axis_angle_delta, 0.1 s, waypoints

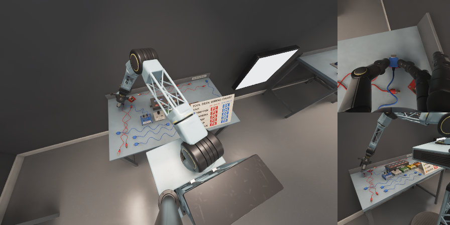R 851 373 942, 28 45 -85, 91 -41 8, 18, tips 0 -22 175, 30 107 171, 0 20 178, -30 95 176. Camera 3 177 1878, 49 -21 -85, -40 -92 0

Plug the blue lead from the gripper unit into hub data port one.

position: -0.8 -1.8 1.0; rotation: -0.64 0.14 0.76 8.6; gripper: 0.3; thumb: 0.0 2.6 -1.2; index: 0.0 -0.3 0.2; middle: 0.0 -3.9 -2.1; ring: 0.0 0.0 0.0
